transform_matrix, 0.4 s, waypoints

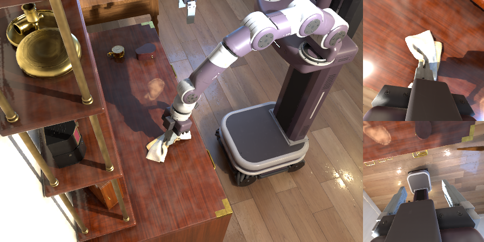R 447 -146 1065, 0 0 -100, 0 -100 0, 94. L 650 283 877, 35 12 -93, 35 -94 1, 4. Camera 822 935 1926, -19 -56 -81, -95 31 1
right matrix: 1.000 -0.001 -0.001 0.447 -0.001 -1.000 -0.001 -0.146 -0.001 0.001 -1.000 1.065; gripper: 0.094
left matrix: 0.870 0.346 0.352 0.650 0.324 -0.938 0.124 0.283 0.373 0.006 -0.928 0.877; gripper: 0.004

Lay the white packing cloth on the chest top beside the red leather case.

right matrix: 1.000 -0.001 -0.001 0.447 -0.001 -1.000 -0.001 -0.146 -0.001 0.001 -1.000 1.064
left matrix: 0.878 0.321 0.354 0.650 0.301 -0.947 0.112 0.277 0.371 0.008 -0.928 0.884; gripper: 0.001
